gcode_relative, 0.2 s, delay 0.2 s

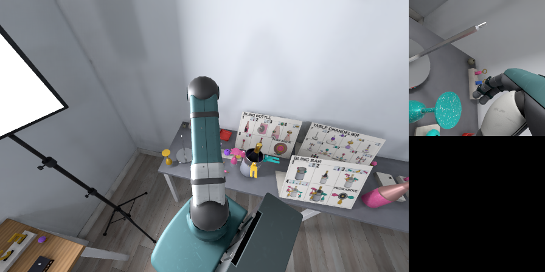R 406 -392 201, -14 -38 -92, 94 -34 0, 71, tips 15 4 124, 24 90 125, 6 90 125. Base. Head -52 49. Camera -11 112 993, 41 -52 -75, -78 -62 0

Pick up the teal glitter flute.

G91 G1 X-0.1 Y0.0 Z-17.3
